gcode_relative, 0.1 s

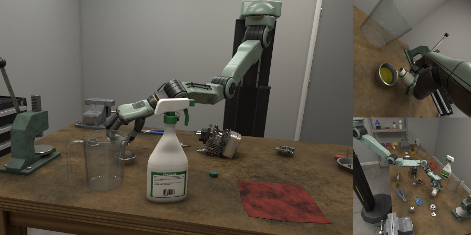R 722 -521 68, -10 -44 -89, 61 -74 29, 33, tips 19 30 149, 30 83 150, 8 82 149, -13 52 67. Camera 1612 -198 376, -96 -13 -23, -15 99 5

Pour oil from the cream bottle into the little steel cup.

G91 G1 X0.0 Y0.0 Z0.0 A0.0 B0.0 C0.0 S19.0
